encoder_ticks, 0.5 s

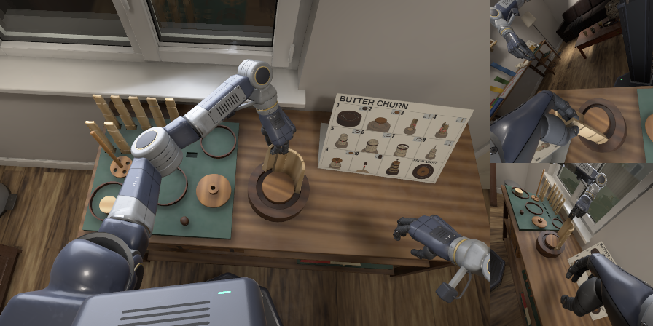R joints 91 97 -94 100 126 -61 -55, 404 -341 352, 0 0 -100, 57 82 0, 32, tips 15 23 124, 24 70 126, 6 70 125, -10 40 66, -22 38 59. L joints 11 73 -61 41 94 -98 -93, 553 52 283, 0 0 -100, 52 85 0, 5, tips 14 -36 124, 23 -55 126, 6 -57 125, -10 -42 56, -22 -42 50. Torso joints 731. Base. Camera 123 -34 1195, 36 14 -92, 38 -93 0
3080,3149,983,3187,3477,1351,1424,32,15,23,124,24,70,126,6,70,125,-10,40,66,-22,38,59,2170,2879,1359,2514,3116,931,992,5,14,-36,124,23,-55,126,6,-57,125,-10,-42,56,-22,-42,50,731,0,0,2048

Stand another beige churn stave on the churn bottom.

3080,3149,983,3187,3477,1351,1424,32,15,23,124,23,71,126,6,69,125,-10,40,66,-21,38,60,2180,2866,1358,2535,3109,944,1020,0,18,-61,115,21,-43,121,5,-46,120,-10,-42,56,-22,-42,50,731,0,0,2048
